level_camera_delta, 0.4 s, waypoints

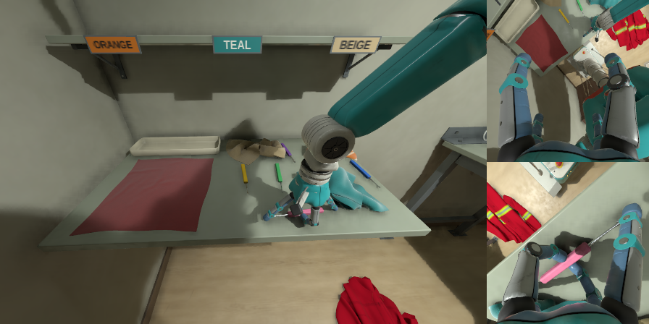R 145 344 260, 0 100 0, -16 0 99, 9, tips 0 -11 111, 91 0 113, 0 12 111, -91 0 113. L -92 -244 243, 0 100 0, 98 0 17, 126, tips 0 73 123, 73 0 123, 0 -73 123, -73 0 123. Base. Head -10 35. Camera 1115, 0 57 82, 100 0 0

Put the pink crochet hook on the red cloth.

R500492500500500500491t500503498i496500503m500495497r504500503 L500500500
